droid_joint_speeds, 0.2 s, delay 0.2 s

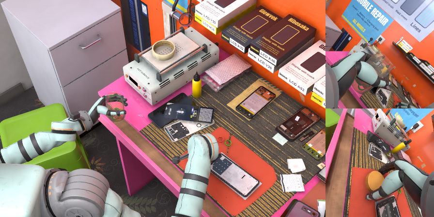R joints 0 35 28 107 75 -89 10, 409 -482 15, 0 0 -100, 100 9 0, 69, tips 13 -1 105, 18 79 105, 3 82 105. L joints 46 -3 -48 74 -17 -13 140, 502 -250 143, 1 -100 2, -100 -1 3, 29, tips 13 -11 106, 18 -56 104, 4 -50 105. Torso joints 205. Camera -422 -506 1262, 63 9 -77, 7 -100 -6

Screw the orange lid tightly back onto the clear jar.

[0.00, 0.00, 0.00, 0.00, 0.00, 0.00, 0.00, 0.26, 0.000, -0.005, -0.004, 0.000, -0.007, -0.005, 0.000, -0.023, 0.000, 0.00, 0.00, 0.00, 0.00, 0.00, 0.00, 0.00, 0.82, 0.000, 0.000, 0.000, 0.000, 0.000, 0.000, 0.000, 0.000, 0.000, 0.000]
